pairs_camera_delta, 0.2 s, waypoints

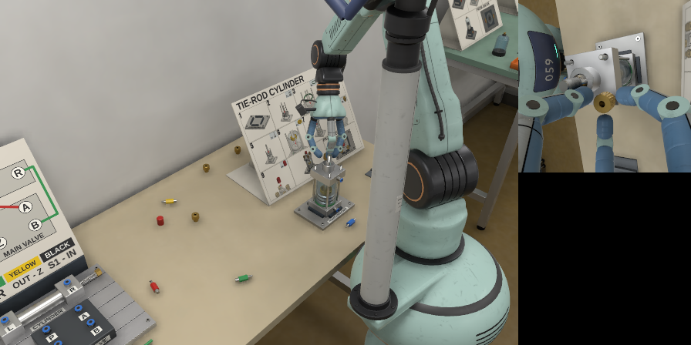R 179 -52 1303, 1 99 15, -6 -15 99, 27, tips 0 -21 146, 19 11 147, -19 11 147. Base. Camera 916, 0 -79 -61

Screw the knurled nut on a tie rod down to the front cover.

position x=+0 y=+0 z=+0 rotation rx=-0.1 ry=-27.2 rz=-4.2 grip=+1 thumb thumb_x=+0 thumb_y=+1 thumb_z=+0 index index_x=+0 index_y=+0 index_z=+0 middle middle_x=+0 middle_y=+1 middle_z=+0
